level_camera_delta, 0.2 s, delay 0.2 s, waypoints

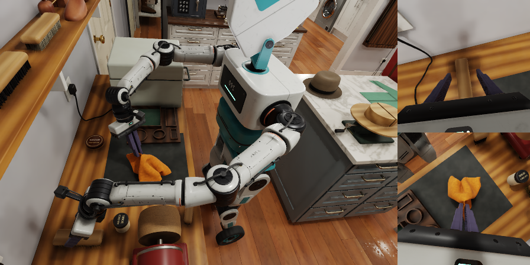R -173 725 578, 22 96 -17, -61 0 -79, 6. L -310 744 271, -48 88 -1, -4 0 100, 78. Base. Camera 830, 8 71 70, 99 -11 0

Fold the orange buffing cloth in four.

R458539530505500506499 L500499500 B500500501
